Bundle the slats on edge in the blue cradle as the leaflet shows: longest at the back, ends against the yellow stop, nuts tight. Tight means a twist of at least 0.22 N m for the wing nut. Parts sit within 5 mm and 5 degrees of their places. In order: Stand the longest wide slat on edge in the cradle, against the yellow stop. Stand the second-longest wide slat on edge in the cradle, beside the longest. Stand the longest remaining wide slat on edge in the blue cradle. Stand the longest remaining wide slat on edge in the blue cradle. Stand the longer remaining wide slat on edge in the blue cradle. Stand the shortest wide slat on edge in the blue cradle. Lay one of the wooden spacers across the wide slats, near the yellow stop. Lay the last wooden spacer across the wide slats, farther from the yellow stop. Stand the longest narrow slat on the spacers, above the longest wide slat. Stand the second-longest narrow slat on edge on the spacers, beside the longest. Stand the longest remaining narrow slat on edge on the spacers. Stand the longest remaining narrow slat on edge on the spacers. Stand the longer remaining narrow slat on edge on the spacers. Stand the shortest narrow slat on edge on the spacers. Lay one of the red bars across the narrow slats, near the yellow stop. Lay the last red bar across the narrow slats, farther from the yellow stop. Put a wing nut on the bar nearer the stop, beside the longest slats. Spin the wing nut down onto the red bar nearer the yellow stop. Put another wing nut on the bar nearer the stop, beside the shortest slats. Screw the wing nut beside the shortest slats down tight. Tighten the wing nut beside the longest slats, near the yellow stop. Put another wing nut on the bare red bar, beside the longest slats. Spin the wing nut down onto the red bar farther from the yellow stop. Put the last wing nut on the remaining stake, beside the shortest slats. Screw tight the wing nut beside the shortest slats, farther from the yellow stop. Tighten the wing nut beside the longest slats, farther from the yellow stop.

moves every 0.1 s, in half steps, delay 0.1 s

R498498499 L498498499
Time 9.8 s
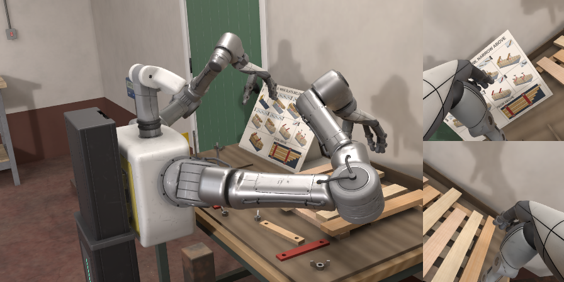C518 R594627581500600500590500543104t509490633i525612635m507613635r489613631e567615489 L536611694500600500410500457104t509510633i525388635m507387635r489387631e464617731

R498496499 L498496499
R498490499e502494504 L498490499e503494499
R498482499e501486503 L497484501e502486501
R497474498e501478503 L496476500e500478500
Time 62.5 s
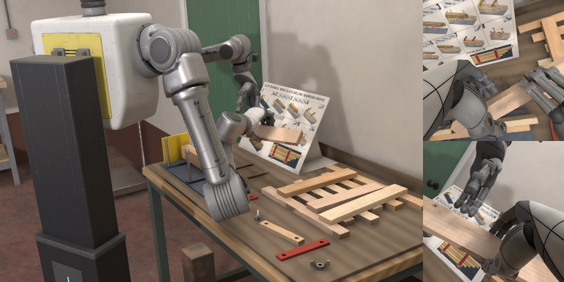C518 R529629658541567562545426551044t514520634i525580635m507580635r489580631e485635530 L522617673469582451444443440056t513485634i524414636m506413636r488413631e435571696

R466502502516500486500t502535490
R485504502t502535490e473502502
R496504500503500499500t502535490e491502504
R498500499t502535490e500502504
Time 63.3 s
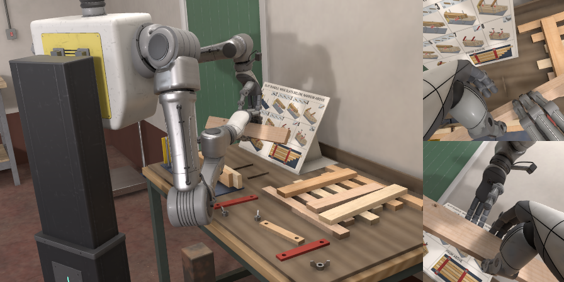C518 R523628659547557567539418542044t514520634i525580635m507580635r489580631e476635529 L523617673469582451445443440056t513485634i524414636m506413636r488413631e435571695

Rt501535490
Rt501535490 L497498498
Rt501535490
Rt501535490
Rt501535490
Rt501535490
Rt501535490 L497500498t501497500i500502500m500502500r500501500
Rt501535490 L491514492498502499500t501493500i500505500m500505500r500505500
Rt501535490 L484532483497502498500t502490500i500509500m500508500r500508500
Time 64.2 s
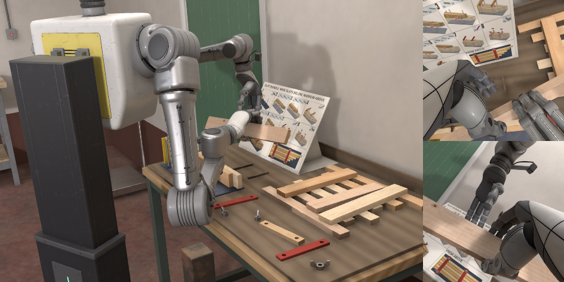C518 R524628659547557567539418542044t514520634i525580635m507580635r489580631e476635529 L523617673469582451445443440054t513484634i524415636m506414636r488413631e435572695

Rt501535490 L481538481497502498500t502489500i500510500m500510500r500511500
Rt501535490 L483530485t502489500i500511500m500511500r500511500
Rt501535490 L489516491t502489500i500511500m500512500r500511500
Rt501535490 L493506496t502490500i500509500m500512500r500511500
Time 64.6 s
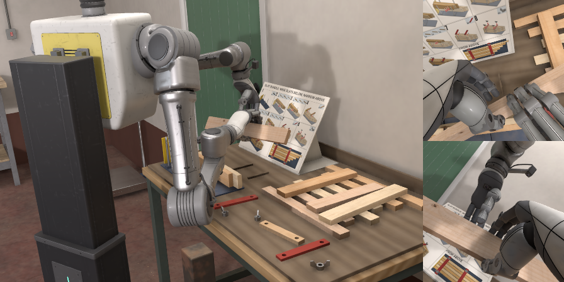C518 R523628659547557567539418543044t514520634i525580635m507580635r489580631e476635529 L520624670469581450443442442029t515471634i525427636m506426636r488426631e432577695

Rt501535490 Lt501497500i500507500m500506500r500505500
Rt501535490 Lt501497500i500505500m500505500r500505500
Rt501535490 Lt500495498i500504498m500502498r500505500
Rt501535490 Lt502481494i499510496m500505497r500506500
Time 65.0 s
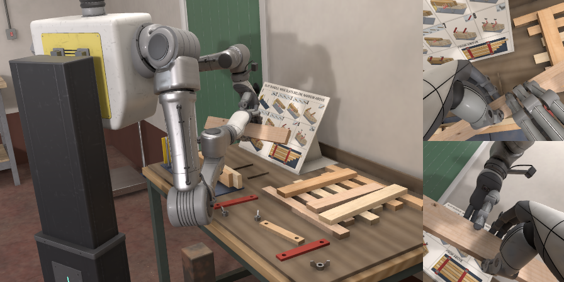C518 R523628658547557567539418543044t514520634i525580635m507580635r489580631e476635529 L520625670469581450443442441016t516466635i525434636m506434636r488434631e432577695

Rt501535490 Lt503470488i498516493m500508496r500504498
Rt501535490 Lt504468486i498517493r500506498
Rt501535490 Lt504468486i497517493m500508497r501507497
Rt501535490 Lt504468486i497518493m500509497r501506498
Rt501535490 Lt503468486
Rt501535490 Lt503469486
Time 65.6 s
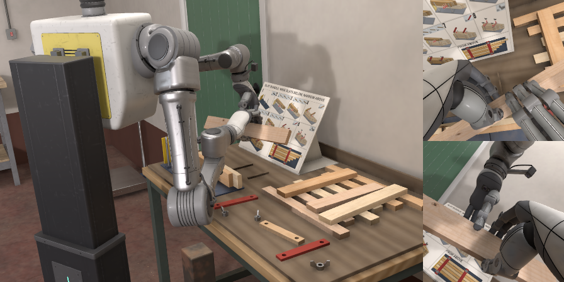C518 R524628659547557567539418542044t514520634i525580635m507580635r489581631e476635529 L520625670469581450443442442012t516463634i525435635m507435635r489436632e432577695

Rt501535490 Lt503471488i498517494
Rt501535490 Lt503473489i498516494m499508497
Rt500528493i499486497m499492498r500496499 Lt502475490i498514495m499507497
Rt500511498i500495499m500497499r500498500 Lt502477491i498513495r500505498
R497496498t500499500i500501500m500501500r500501500 Lt502478492m500506498
R495496497 Lt502479492i499512496
Ri500501500m500501500r500501500 Lt502478492
